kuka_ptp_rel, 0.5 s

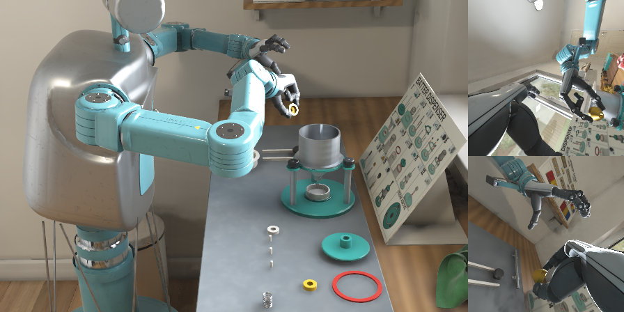R joints 97 24 -79 114 45 -53 41, 528 74 205, 35 27 -90, 48 77 41, 15, tips 15 26 124, 15 68 125, 6 45 63. L joints 58 78 -46 128 11 8 46, 517 169 281, 72 -54 -43, 0 62 -78, 96, tips 15 34 108, 21 -128 108, 4 -129 109. Torso joints 200. Base. Camera 449 -1522 865, -4 89 -45, 100 3 -3

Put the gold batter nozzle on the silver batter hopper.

R: PTP_REL {A1 0.20, A2 -0.33, A3 -4.23, A4 5.39, A5 -9.54, A6 -8.42, A7 0.48}
R: GRIP(0.1)
L: PTP_REL {A1 42.08, A2 -5.91, A3 -38.82, A4 3.07, A5 7.22, A6 -18.56, A7 5.81}
L: SET_thumb({thumb_x 0.1, thumb_y -0.8, thumb_z 1.7})
L: SET_index({index_x -0.1, index_y 1.6, index_z 1.7})
L: SET_middle({middle_x 0.0, middle_y 2.1, middle_z 1.7})
